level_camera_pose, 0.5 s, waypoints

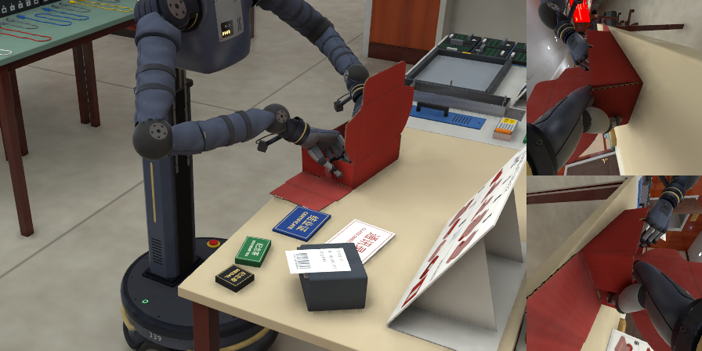R 207 791 1550, 60 66 -45, 58 3 81, 0, tips 16 38 124, 21 51 126, 8 49 123, -12 48 120, -28 49 109. L 334 785 1738, 62 59 -51, 59 7 81, 9, tips 17 -44 124, 21 -67 124, 4 -68 124, -13 -68 122, -27 -68 109. Base. Camera 1624, 1 46 89, 100 -1 0
R552698638560566455558503581000t500500500i500500500m500500500r500500500l500500500 L584696685562559449559507581009t500500500i500500500m500500500r500500500l500500500 B500500500

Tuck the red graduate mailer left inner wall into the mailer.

R552699638560567455558503582000t502535481i498479491m497491495r500499500 L583701684563559449559507580000t499492497i500501500r500502499l500499500
